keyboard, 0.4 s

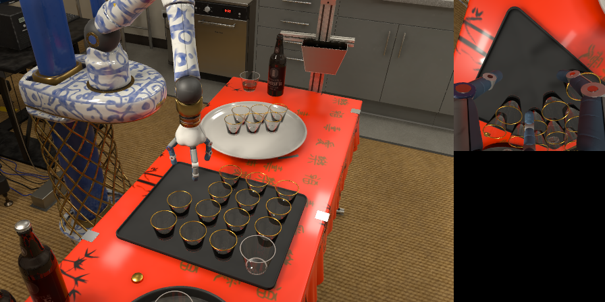R -99 765 992, 0 100 -1, 96 0 -29, 101, tips 0 -58 146, 51 29 147, -51 29 147. Base. Camera 865, 1 58 81, 100 -1 0

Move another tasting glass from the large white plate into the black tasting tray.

> d25 r1 w65 e15
